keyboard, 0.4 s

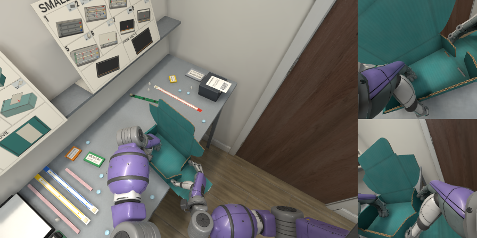R 20 730 236, -60 52 61, 71 0 70, 87, tips 14 -8 123, 20 95 126, 4 94 126, -12 103 121. L -117 740 308, -17 96 -23, -54 -29 -79, 79, tips 15 0 124, 18 -95 125, 4 -93 125, -12 -95 121. Base. Camera 1620, 0 83 56, 100 0 0

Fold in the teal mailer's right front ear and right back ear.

R> a18 w19 x31 thumb 1 14 2 index 0 -6 -2 middle 0 -7 -1 ring 0 -9 0 L> thumb 0 1 0 index 1 0 0 middle 0 -1 0
